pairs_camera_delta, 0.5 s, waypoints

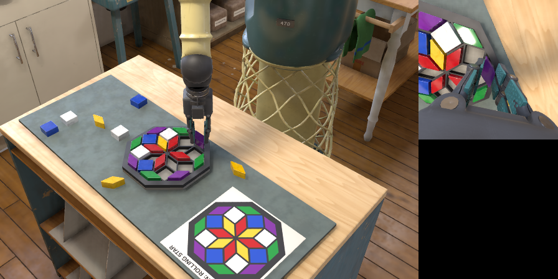R -29 -17 1399, 2 75 66, 100 -1 -1, 27. Base. Camera 987, -1 -75 -66

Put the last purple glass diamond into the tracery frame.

position x=+0 y=+14 z=+13 grip=-6 | base forward=+0 left=+0 turn_left=+0.0
